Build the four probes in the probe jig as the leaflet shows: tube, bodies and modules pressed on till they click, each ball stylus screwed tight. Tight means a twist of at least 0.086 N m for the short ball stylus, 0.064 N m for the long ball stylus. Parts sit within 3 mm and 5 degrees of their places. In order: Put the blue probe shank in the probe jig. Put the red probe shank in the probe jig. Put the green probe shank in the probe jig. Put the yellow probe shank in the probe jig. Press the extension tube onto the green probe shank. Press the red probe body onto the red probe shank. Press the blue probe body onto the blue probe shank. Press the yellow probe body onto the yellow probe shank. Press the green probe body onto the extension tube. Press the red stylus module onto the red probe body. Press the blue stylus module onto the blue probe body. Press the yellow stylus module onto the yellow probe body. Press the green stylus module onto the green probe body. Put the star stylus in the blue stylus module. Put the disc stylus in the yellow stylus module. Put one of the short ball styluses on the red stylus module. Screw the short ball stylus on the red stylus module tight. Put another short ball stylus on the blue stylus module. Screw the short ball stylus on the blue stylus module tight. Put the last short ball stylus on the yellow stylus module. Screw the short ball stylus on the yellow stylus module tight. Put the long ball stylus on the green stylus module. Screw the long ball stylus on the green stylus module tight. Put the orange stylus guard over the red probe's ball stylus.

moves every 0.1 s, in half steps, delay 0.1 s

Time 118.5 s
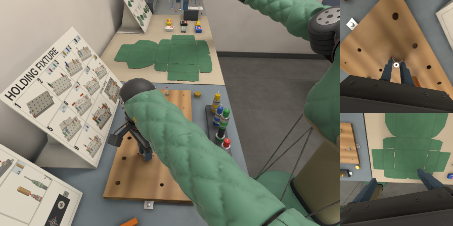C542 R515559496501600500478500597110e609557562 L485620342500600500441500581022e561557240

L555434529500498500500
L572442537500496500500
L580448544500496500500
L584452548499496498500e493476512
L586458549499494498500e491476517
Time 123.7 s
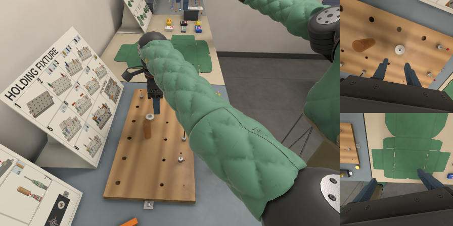C542 R515559496501600500478500597110e608557561 L490613385501600500498500600045e546554271

L485526500
L498518499
L500504500501500502500
hold
L502496499
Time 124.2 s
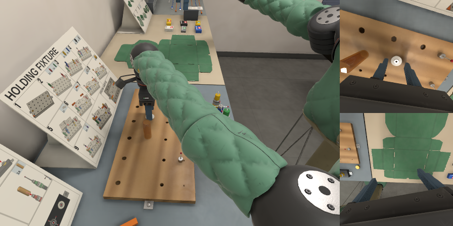C542 R515559496501600500478500597110e609556562 L485620386500600500502500600045e545557274

hold
L501502498
L499510498
L499516498
L499514498
L502510499
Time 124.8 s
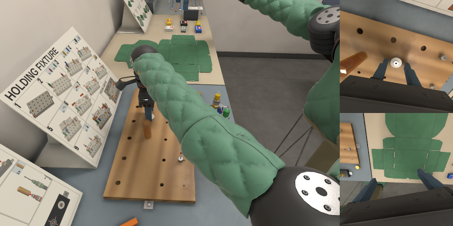C542 R515559496501600500478500597110e609556562 L485622386500600500502500600045e545559274

hold
L504498499
hold
hold
L502498499500500500460
L502498499500500500460
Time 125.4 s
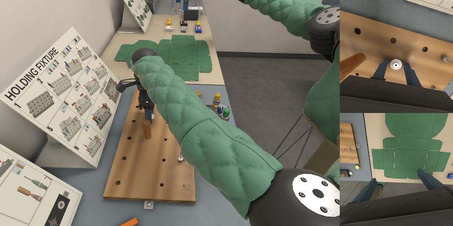C542 R515559496501600500478500597110e609556562 L485624386500600500502500600045e545560274

L504496499500500500461
L503496497
L503490497
L504480499
L515466502
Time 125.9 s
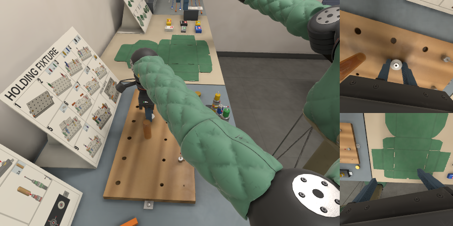C542 R515559496501600500478500597110e609556562 L485623386500600500502500600031e545559274

L537452503
L561444507e501474498
L582442508e504468493
Re486510496 L593446511500502500500
L598448512
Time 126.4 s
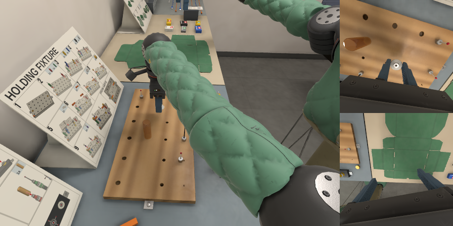C542 R515559496500600500478500597110e609557561 L496612387499600500502500600031e546553271

L600454511
L602458511
L604460512499502498500
L602464513
L600470513e499484509
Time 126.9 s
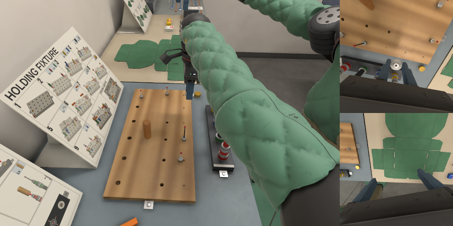C542 R515559496501600500478500597110e609556561 L522600390499600500503500600031e548546267

L593476511e498484513
L574486509e497496509
L556500506e495506512
L537506503
L518506503
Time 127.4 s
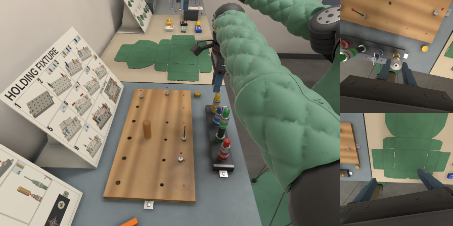C542 R515559496501600500478500597110e608557561 L543596393499600500503500600031e549542267

L506504500
L504500499
hold
hold
hold
L502502499
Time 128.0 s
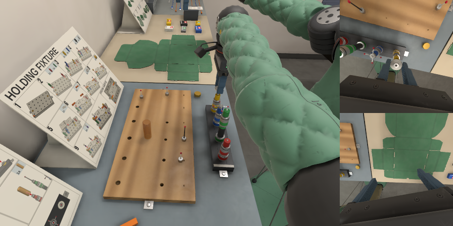C542 R515559496501600500478500597110e608556561 L545598394500600500503500600031e548543268

L502506499
L504508499
L504510499
L502518499
L501522498
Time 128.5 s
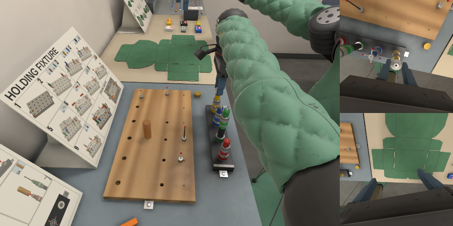C542 R515559496501600500478500597110e608556561 L545600394500600500503500600031e548544268

L503516497
hold
hold
L502500499
L502500499500500500513
hold
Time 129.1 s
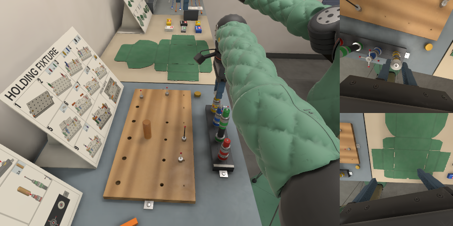C542 R515559496501600500478500597110e609556561 L545603394500600500503500600031e548546268

hold
hold
L504496499
L504486499
L501474496
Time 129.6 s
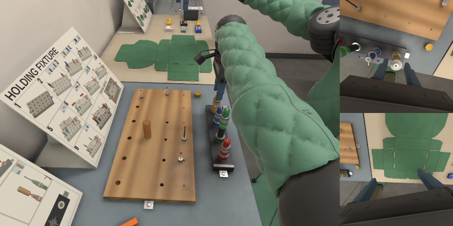C542 R515559496501600500478500597110e608557561 L545603394500600500503500600044e548546268

L492466480
L480464460500498500500
L464472438500494500500
L455486420500494500500
L449500409500492500500e532510427
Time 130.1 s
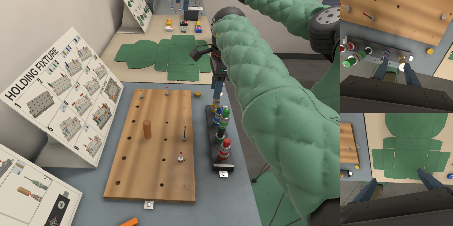C542 R515559496500600500478500597110e608557561 L539596384500600500501500600044e551543261

L449508407500492500500e533512431
L449512409500492500500e533514438
L450516413500492500500
L448522411500492500500
L450526413500492500500
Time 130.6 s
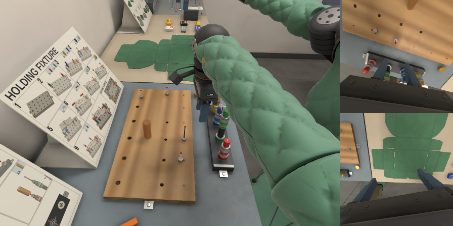C542 R515559496500600500478500597110e609556562 L525600360500600500494500600044e561546241

L454528418501492502500
L458530423499494502500
L464530438498496501500
L476528455
L487524472500498500500
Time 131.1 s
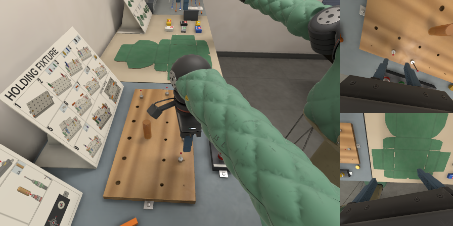C542 R515558496501600500478500597110e609556562 L513608341500600500489500599044e569552229

L493516485e500508500
Re484512496 L499506496
hold
hold
hold
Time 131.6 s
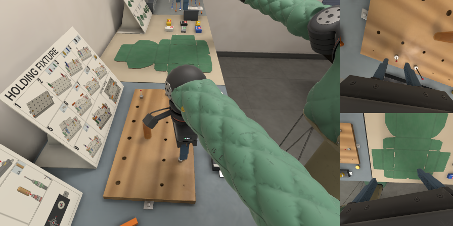C542 R515559496501600500478500597110e609556562 L511611339500600500488500599044e571553227

L501506498501500502482
L501514498
L502528499500500500500
L500536500
L500540500
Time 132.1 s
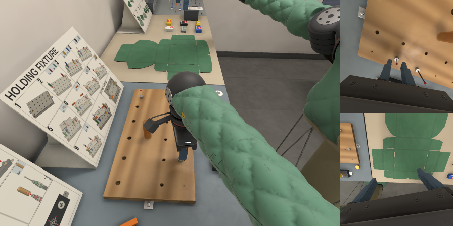C542 R515559496501600500478500597110e609556562 L511616339500600500488500599026e571555227

L502534499
L502524499
L502512499
L502504499
L504500499
